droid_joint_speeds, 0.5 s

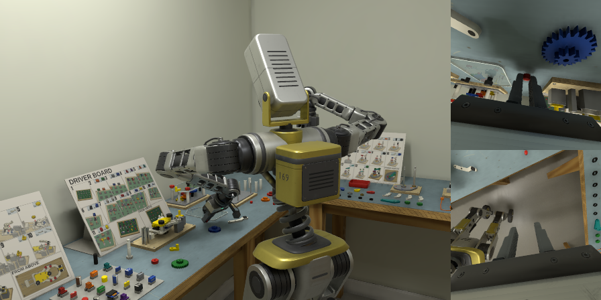R joints 99 75 -70 112 -76 115 18, 353 -353 321, 0 0 -100, 38 -92 0, 33. L joints 78 14 -116 98 -146 83 122, 486 70 27, 63 23 -74, -35 94 0, 13. Torso joints 448. Base. Camera -991 787 629, 86 -47 -19, -49 -87 -2

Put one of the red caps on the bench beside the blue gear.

[0.00, 0.00, 0.00, 0.00, 0.00, 0.00, 0.00, 0.70, -0.04, -0.01, -0.02, -0.04, -0.03, -0.02, 0.01, 1.00, 0.000, 0.000, 0.000, 0.000]
